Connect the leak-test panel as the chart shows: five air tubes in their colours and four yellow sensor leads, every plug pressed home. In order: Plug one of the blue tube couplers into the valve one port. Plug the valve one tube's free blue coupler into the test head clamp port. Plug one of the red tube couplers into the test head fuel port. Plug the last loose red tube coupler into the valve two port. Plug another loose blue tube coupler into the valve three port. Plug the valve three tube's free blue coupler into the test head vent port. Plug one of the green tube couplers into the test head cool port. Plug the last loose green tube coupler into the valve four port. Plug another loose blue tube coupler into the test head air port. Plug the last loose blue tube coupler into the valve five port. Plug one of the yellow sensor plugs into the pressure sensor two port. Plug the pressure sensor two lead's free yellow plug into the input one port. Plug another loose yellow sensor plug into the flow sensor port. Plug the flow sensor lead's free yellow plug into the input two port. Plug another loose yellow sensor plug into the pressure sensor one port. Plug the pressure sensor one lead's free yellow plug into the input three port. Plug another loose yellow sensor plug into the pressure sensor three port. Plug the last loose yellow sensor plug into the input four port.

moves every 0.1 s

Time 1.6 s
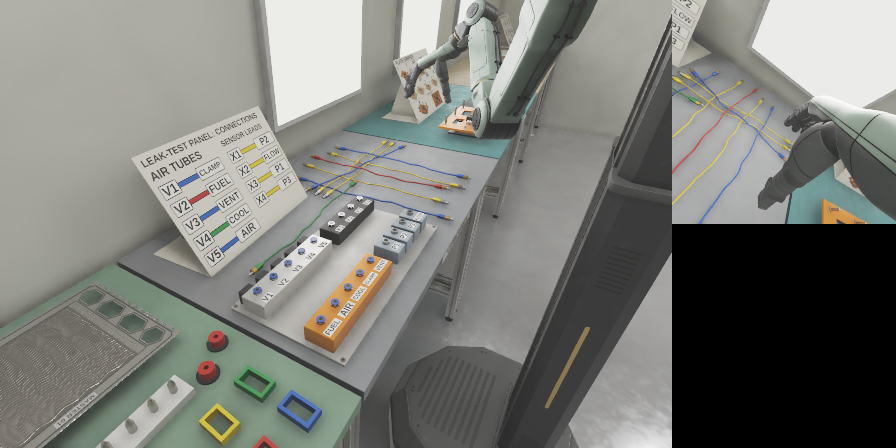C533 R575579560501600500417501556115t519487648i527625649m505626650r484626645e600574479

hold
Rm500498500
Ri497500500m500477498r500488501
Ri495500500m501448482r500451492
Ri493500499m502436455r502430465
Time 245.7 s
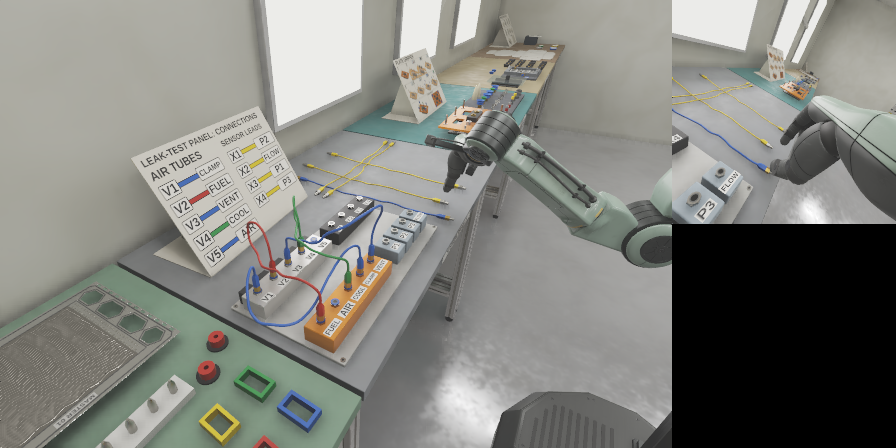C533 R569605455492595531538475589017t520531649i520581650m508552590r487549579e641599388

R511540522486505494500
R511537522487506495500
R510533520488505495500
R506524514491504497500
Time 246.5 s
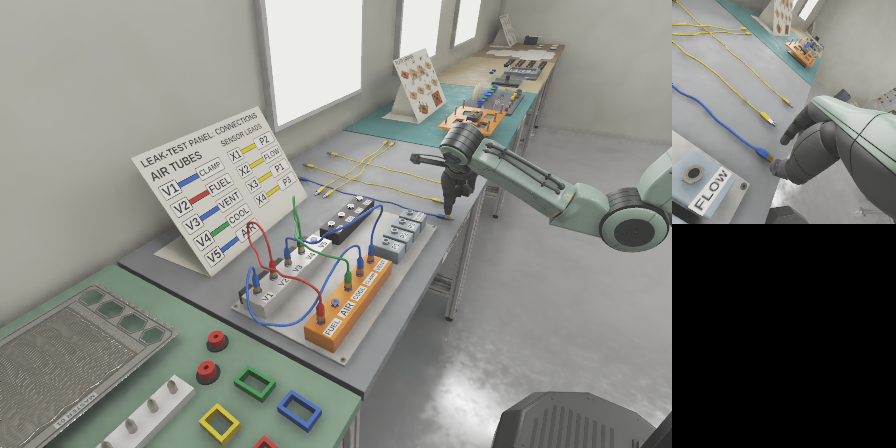C533 R576627466504600505546494589017t520531649i520581650m508552590r487549579e637597396

R495511504500502501500
R492523508500504501500
R493524507500503500500
R496520504
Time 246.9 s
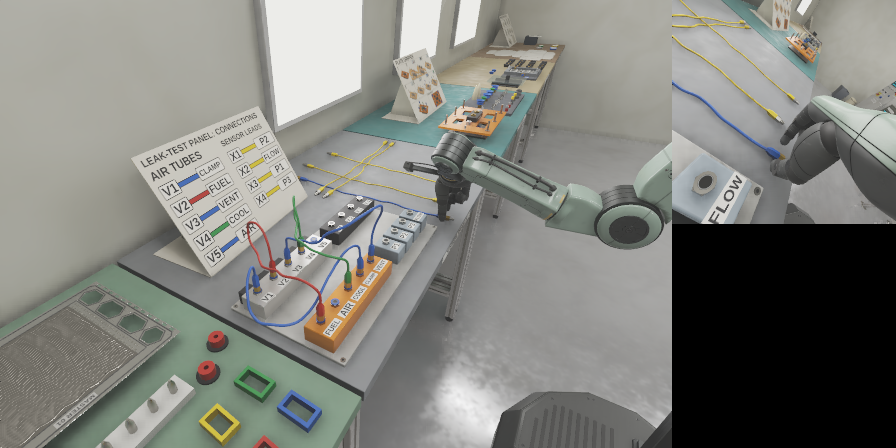C533 R573634468503600505549494587017t520531649i520581650m508552590r487549579e636596398

R499511502
Rt502502500i500499500
R501507500t501505500i500496500
hold
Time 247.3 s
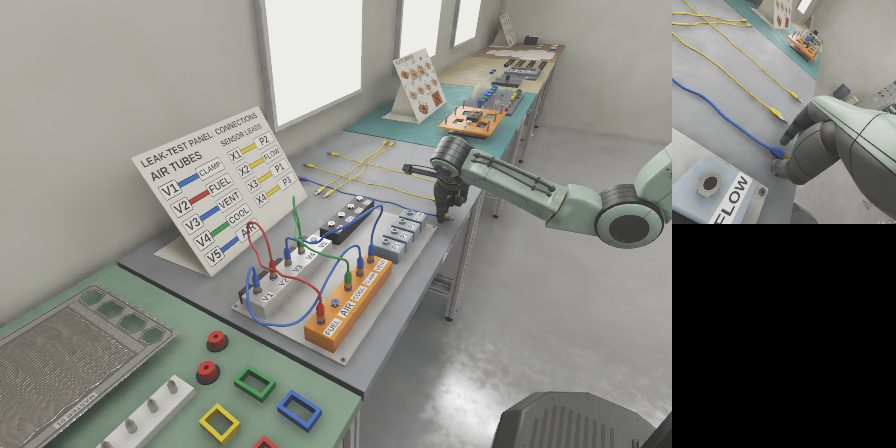C533 R573635469502600505549495587015t518532648i520580650m508552590r487549579e635596398

Ri500496500
Rt502505500i501496500
Ri500496500
Rt501505500i500495500
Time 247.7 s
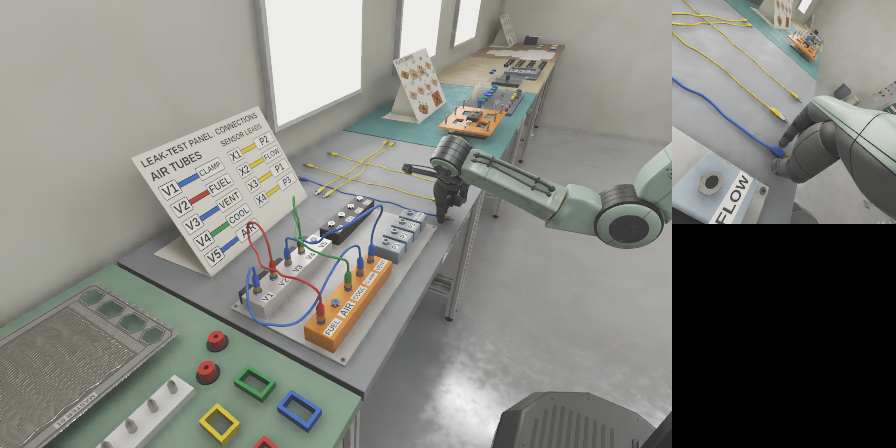C533 R573635468502600505549495587012t518533649i521575650m508552590r487549579e635596398

Rt501506500i500496500
R501507501501501498500i500495500
Rt501507499i500495500
Rt502509499i501495500
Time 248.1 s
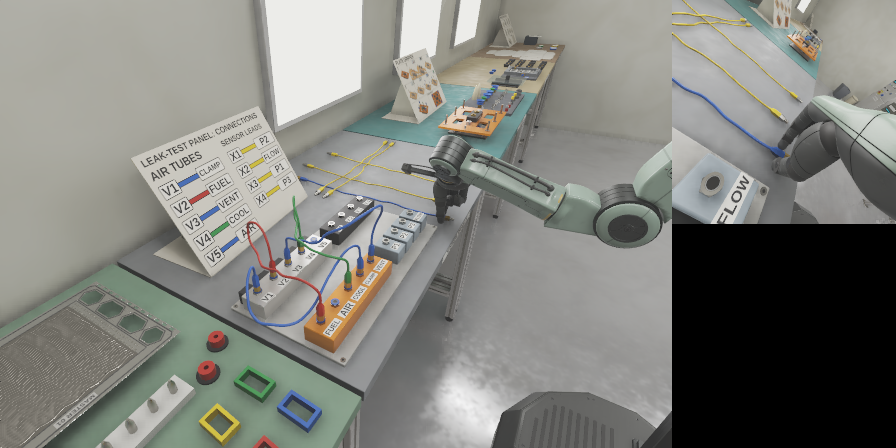C533 R572635468502600505550495587008t518534649i521569650m508552590r487549579e635595398

Ri501495500
Ri500499500
Rt501502500i500499500
Rt501505499i500496499m500500499r500500499
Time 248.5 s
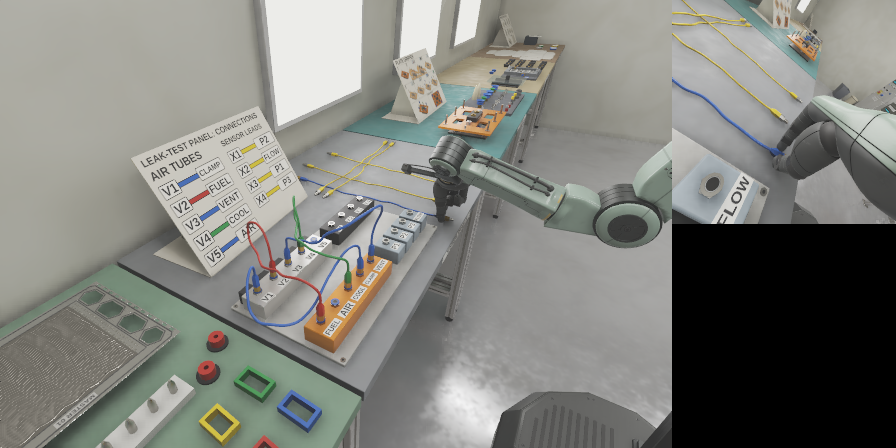C533 R573635469502600505550495587002t518538649i522566651m508552590r487549579e635595398

Rt501507498i501493498m500499496r500500496
Rt501508498i501493498
Rm500500496r500500496
Rm500500496r500500497
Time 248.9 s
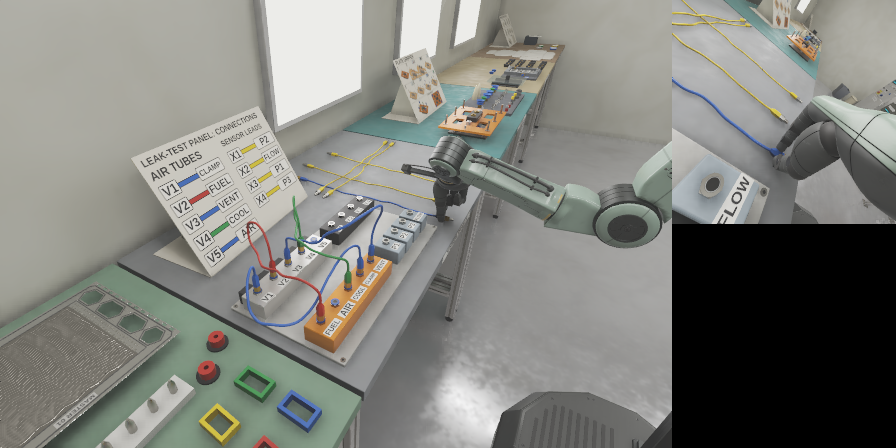C533 R573635469502600505550494587000t518539649i522565650m508552586r487549575e635595398

Rm500500496r500500497
Rm500500496r500501497
hold
Rm500501498r500501498
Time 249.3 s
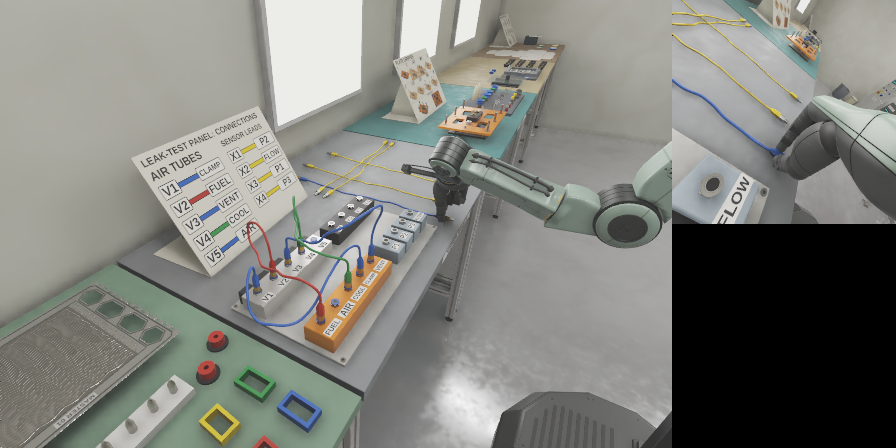C533 R573635469502600505550494587000t518539649i522565650m508552581r487550571e635595398

hold
hold
R521505492500502499500
R540505484500503499500
R548508478500502499500
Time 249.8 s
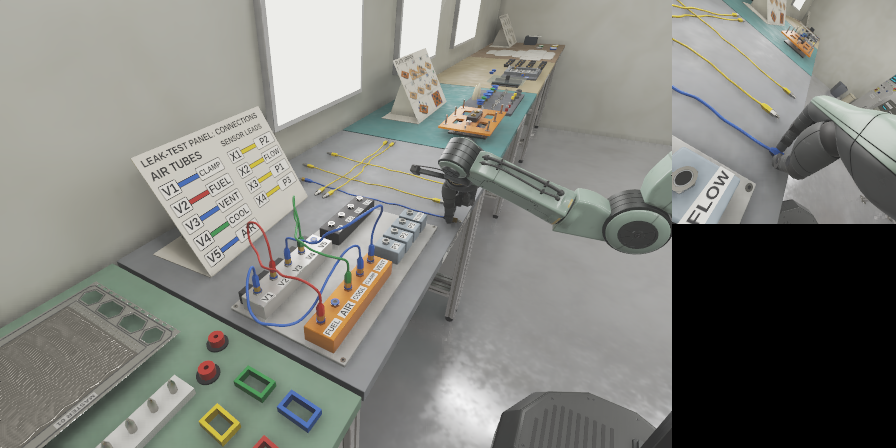C533 R580635466502600505552495585000t520539649i522565650m508553580r487550570e642598395

R545512476
R532517482
R516515491t501505499m500501499
R506510496
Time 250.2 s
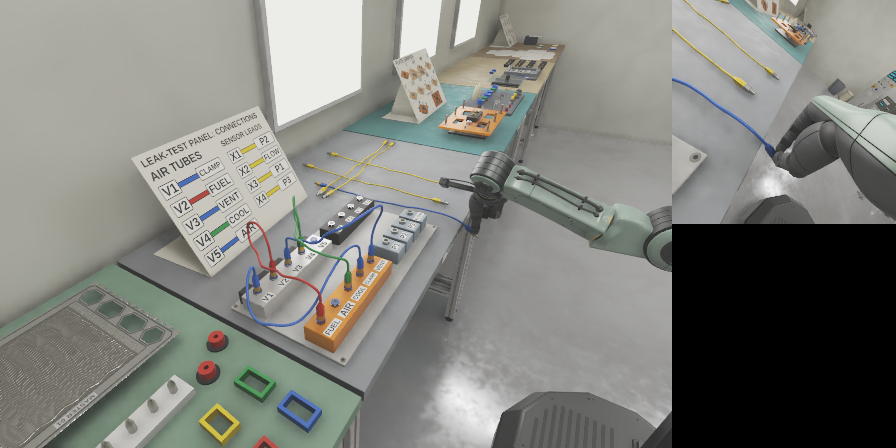C533 R594641458503600505552494585000t519544648i523561649m508553580r487550570e655602388

R502506498
Rt500498500i499503500m500499502r500500502
R501501500t500492501i498513501m500499506r500499506
Rt500487501i498515501m500499509r500498508
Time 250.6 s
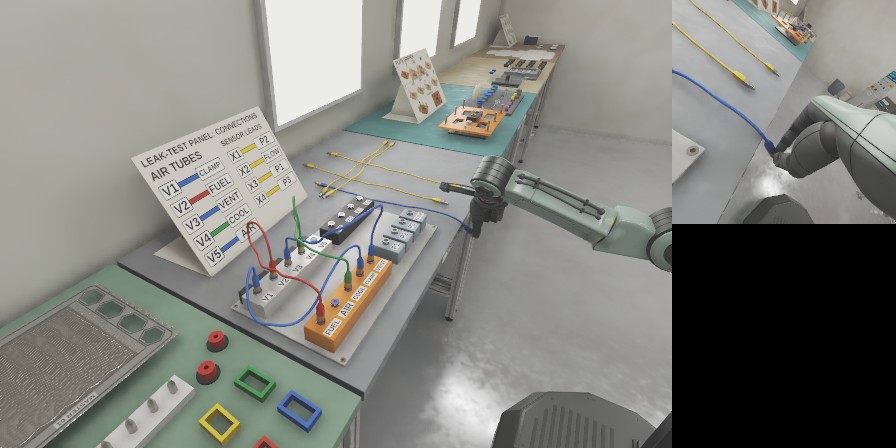C533 R595642457503600505552494585000t520543648i523562649m508553580r487550572e656602387

Ri498517501m500500508r500499507
Rm500499504
Rm500500502
hold
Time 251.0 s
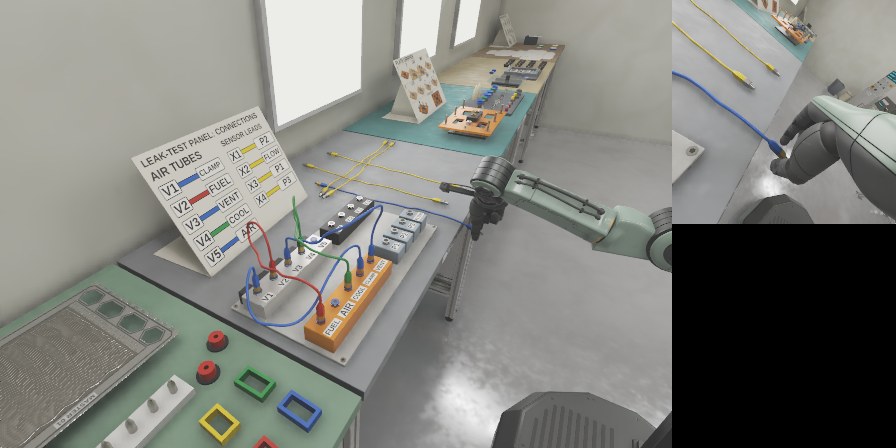C533 R595642457503600505552494585016t520532649i520581650m508552589r487549580e656602387

hold
hold
R500499500
R500493500499499500500
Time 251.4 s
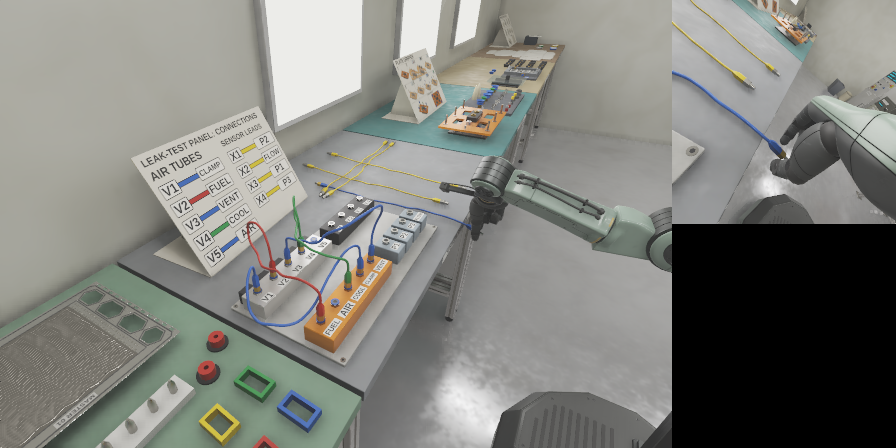C533 R595642457503600505552494585017t520531649i520581650m508552590r487549580e656602387

R500488501497498501500
R502488504492495502500
R503490506487491503500
R504492507485490503500
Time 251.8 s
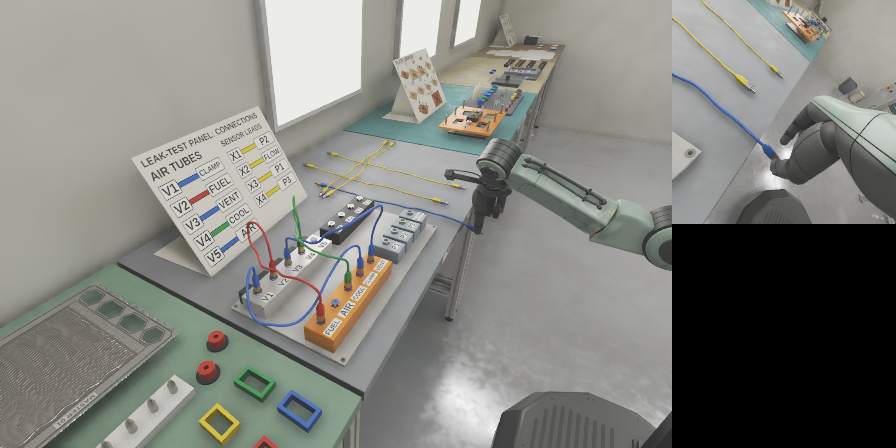C533 R595637458500600493545506589017t520531649i520581650m508552590r487549580e656602389

R503493507485491502500
R502495505491494501500
hold
hold
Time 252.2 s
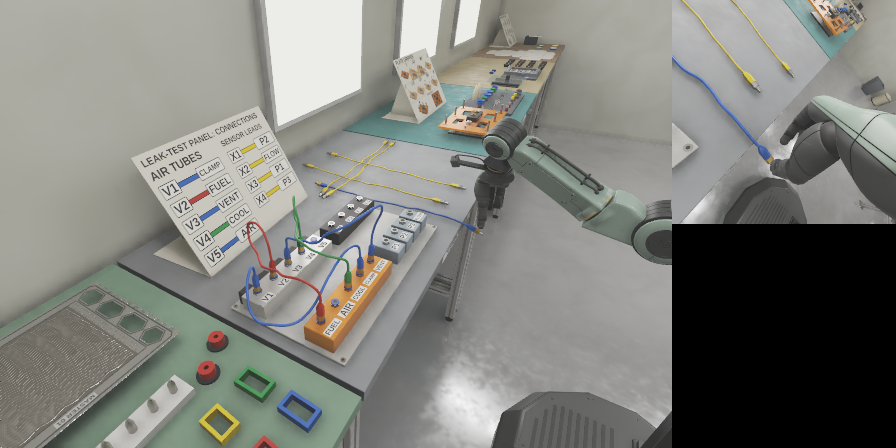C533 R596635460499598479536520591017t520531649i520581650m508552590r487549580e654601392

hold
hold
hold
hold
R498498497504503500500
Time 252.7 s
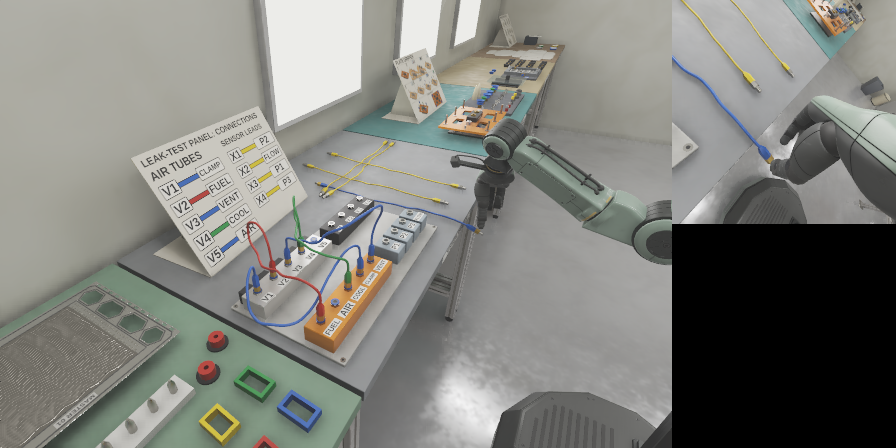C533 R596635460499598480537519591017t520531649i520581650m508552590r487549580e654601392

R497495493509506499500
R496494490512508498500
R495495491513509497500
R492501494512508497500
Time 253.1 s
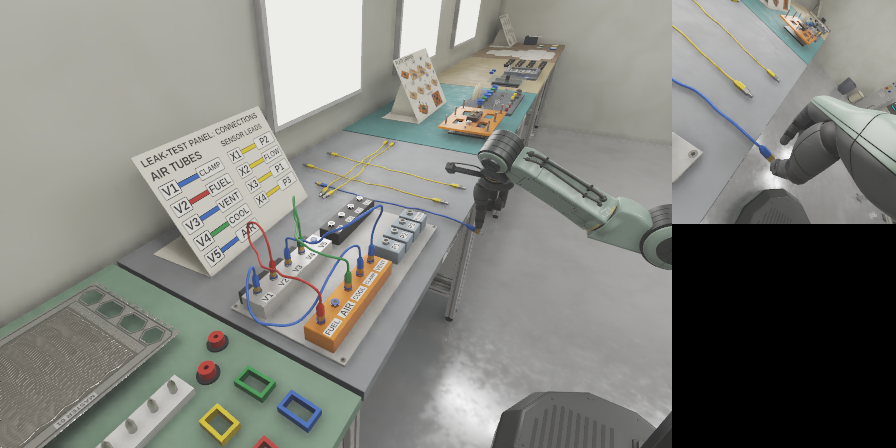C533 R595633457501600496547503588017t520531649i520581650m508552590r487549580e654602389

R490509498510506498500
R492515502505503499500
R495517504
R498513503
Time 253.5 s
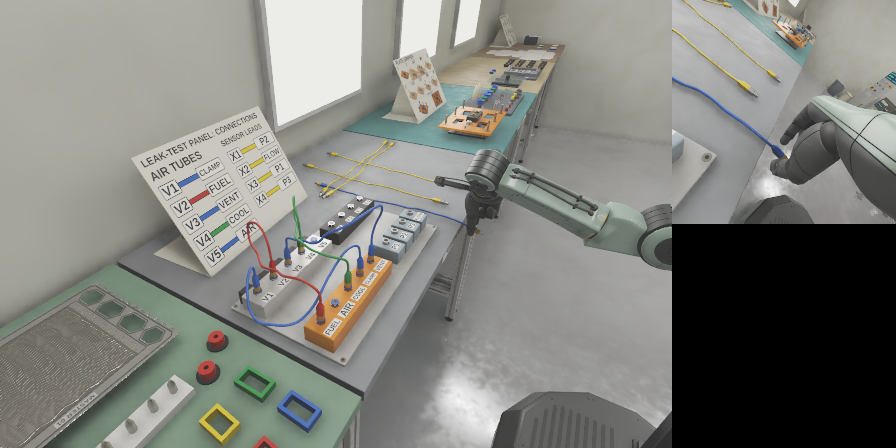C533 R591639458504600505552494585017t520531649i520581650m508552590r487549580e652601389

R500507501500500500500
hold
hold
Rt500503500i500497500
Rt500506500i501494500
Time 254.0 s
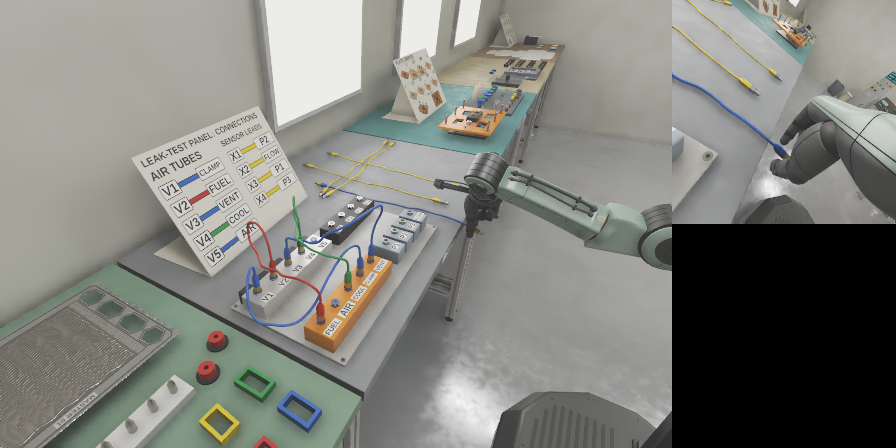C533 R591640458503600505552494585016t520532649i520581650m508552590r487549580e653601389

hold
Rt500505500i501494500
Rt500504500i500494500
Rt500504500i500494500
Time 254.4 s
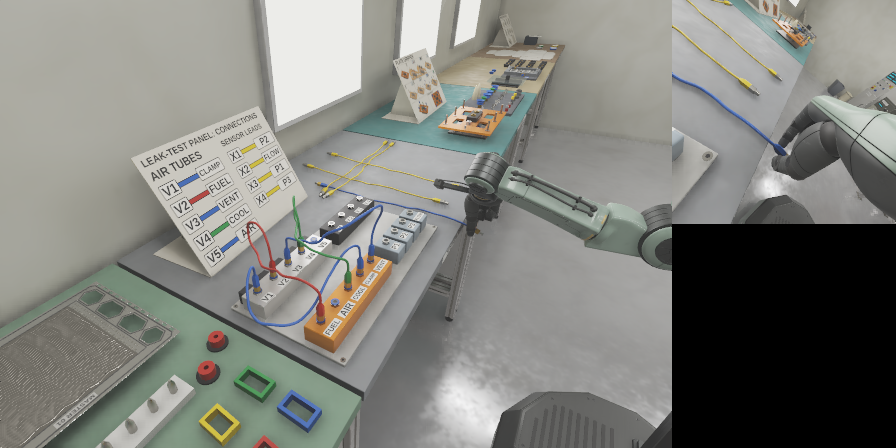C533 R591640458503600505552494585006t520538649i521573651m508552590r487549580e653601389

Rt499504500i500494500
Rt499502500i500498500
Rt500503499i501495498m500500499r500500499
Rt501505498i501493497m500499496r500500496
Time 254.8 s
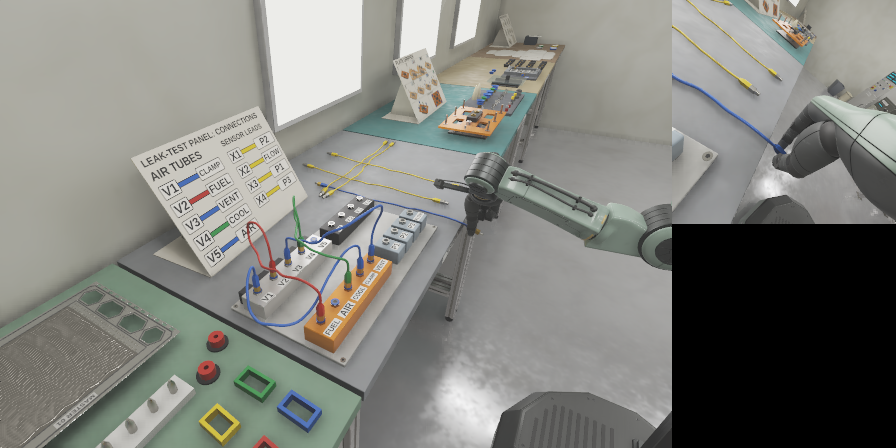C533 R591640458503600505552494585002t519540649i521570651m508552590r487549580e653601389

hold
Rt501507498i501493498m500500496r500500496
Ri501494499m500500496r500500497
Rm500500496r500500497
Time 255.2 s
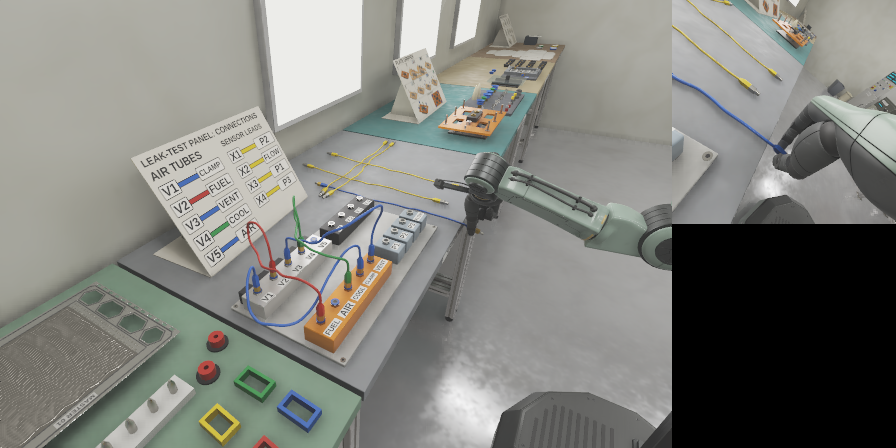C533 R591640458503600505552494585001t519540648i522569650m508552585r487549575e653601389

Rm500500496r500501497
hold
Rt502506499m500501497r500501498
hold
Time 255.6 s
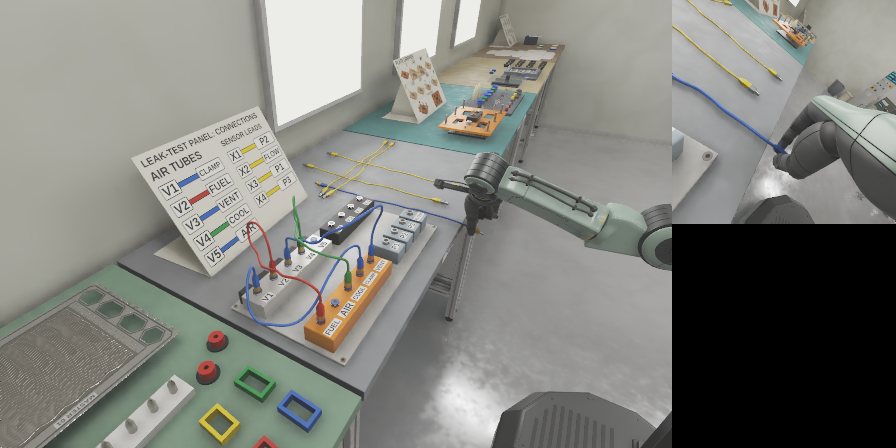C533 R591640458503600505552494585001t519541648i522569651m508553580r487550572e653601389

hold
R503503497
R507506495
R506508496
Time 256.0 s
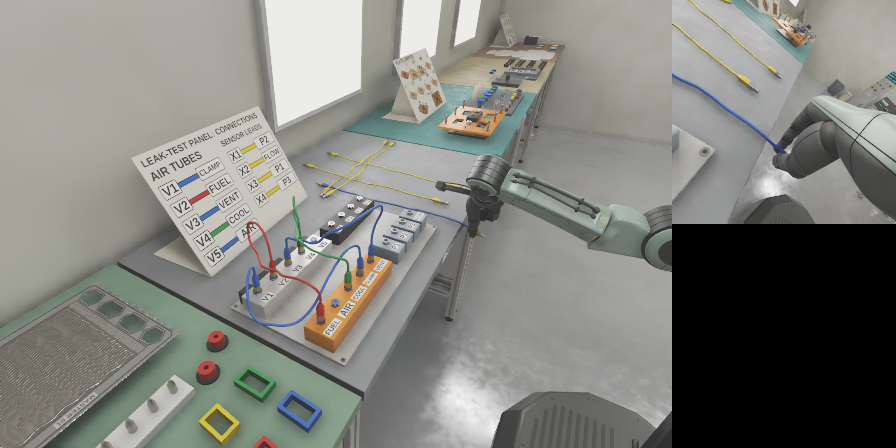C533 R593642457503600505552494585001t520541649i522569651m508553579r487550571e654602388

R503509498t501504499i501495498
Rt500502500i500498500
R500502500t500499500i500501500
hold
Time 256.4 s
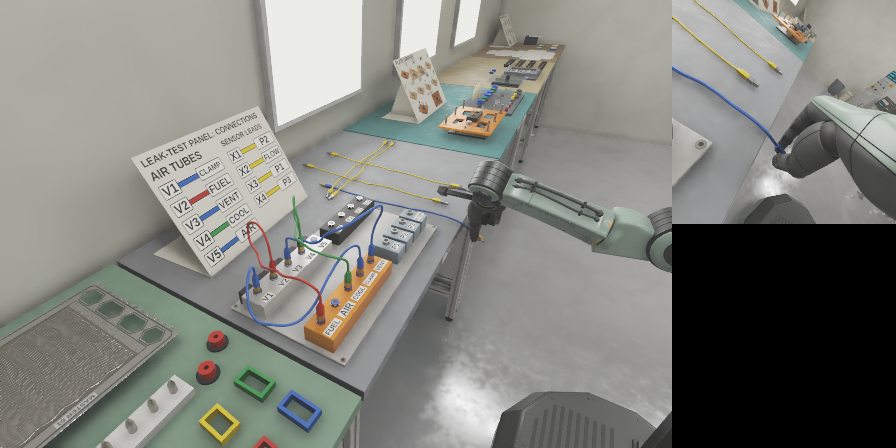C533 R593644456503600505552494585002t520540649i522570651m508553579r487550571e656602387

Rt500499500i500501500
Rt500499500i500501500
Rt500497500i499503500
Rt500494500i499508500m500500502r500499503
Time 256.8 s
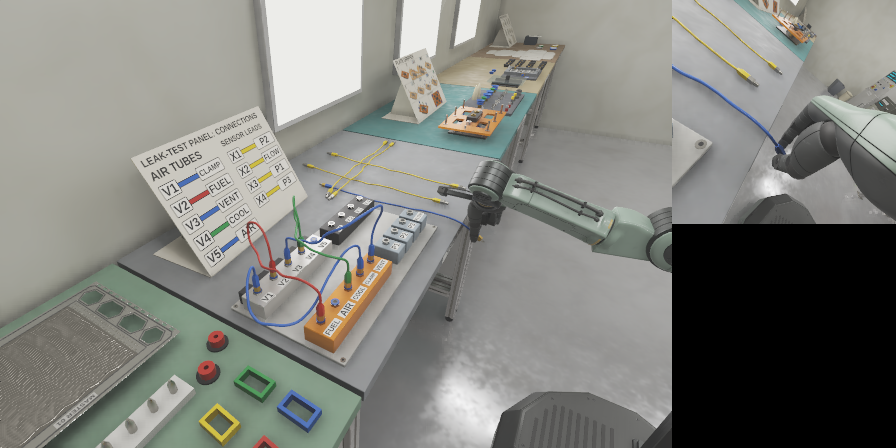C533 R593644456503600505552494585005t520538649i522571651m508553579r487550571e656602387

Rt500491500i499510499m500501504r500499505
Ri499508499m500501505r500499506
Rt500497500m500501504r500499505
Rr500500504
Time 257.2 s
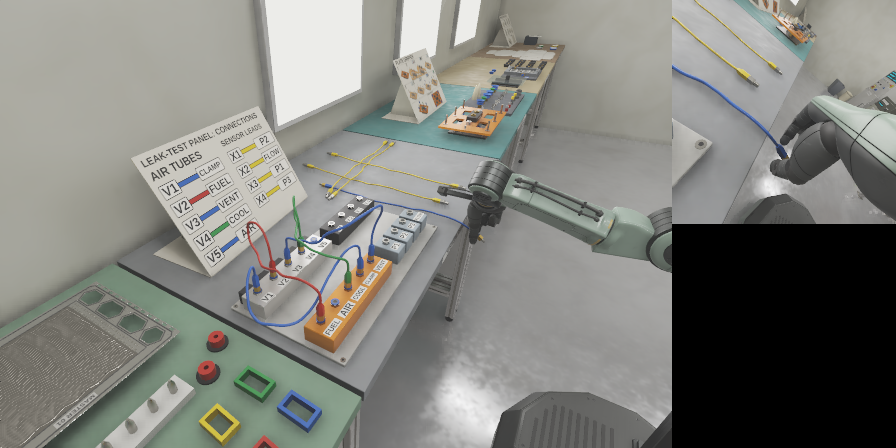C533 R593644456503600505552494585018t519530649i520581650m508554584r487548577e656602387

Rm500500503
hold
R500499500
R501493500498499500500m500500502
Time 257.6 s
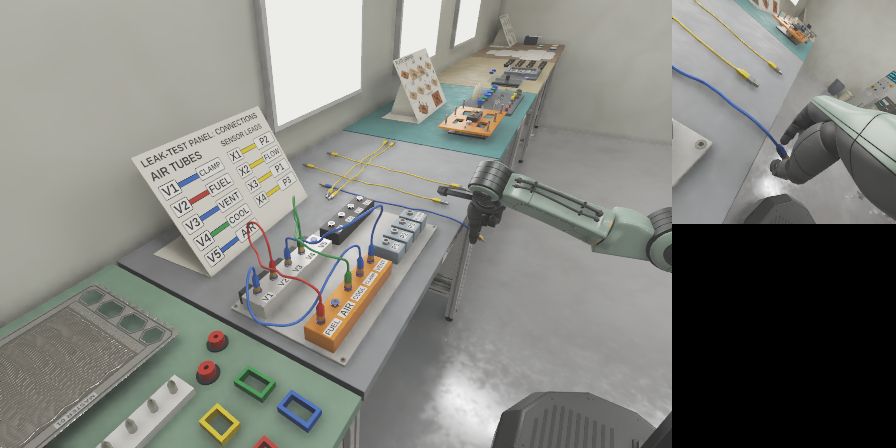C533 R593644456503600505552494585018t519531649i520582650m508554587r487549579e656602387

R501487501496498501500m500499502
R503487503492495502500
R505488505487491503500m500499501
R505488507485490503500
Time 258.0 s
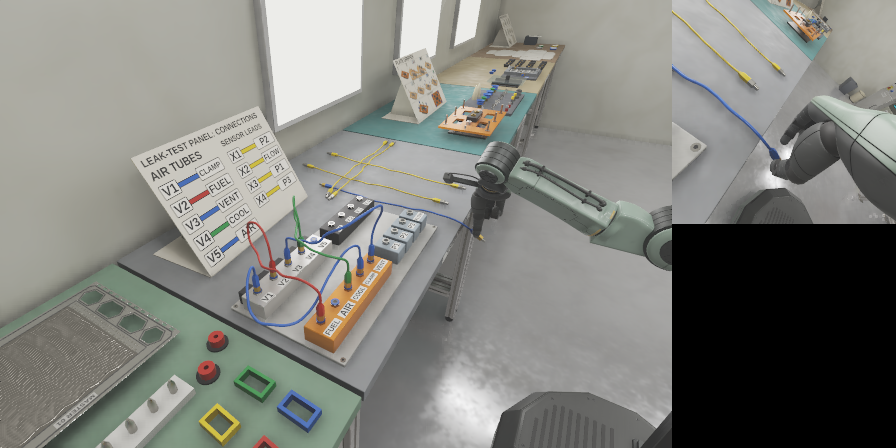C533 R594638457500600493545506589018t519531649i520582650m508553589r487549579e656602389

R504489507486491502500m500500501
R502493505491494501500
hold
hold
